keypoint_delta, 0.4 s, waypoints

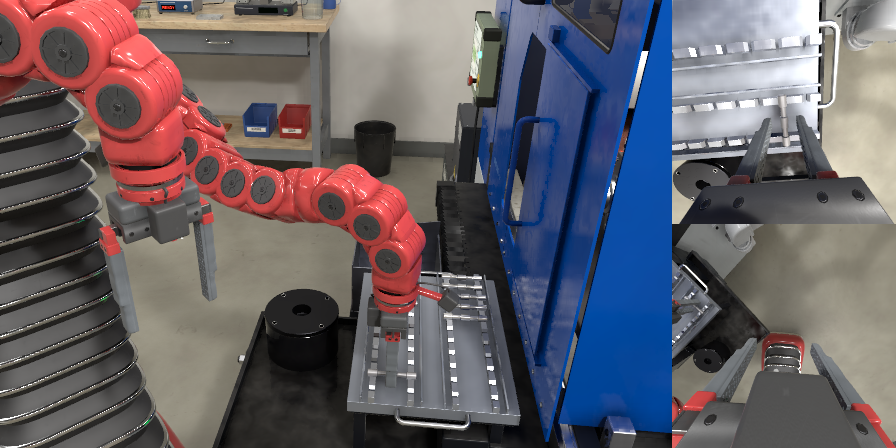R -180 395 532, 0 100 0, -78 0 -62, 80. L 89 692 752, 0 100 0, -11 0 -99, 36. Camera 856, 0 49 87, 100 0 0

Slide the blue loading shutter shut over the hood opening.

R500500500500500500500500500 L499489499502500496503500505
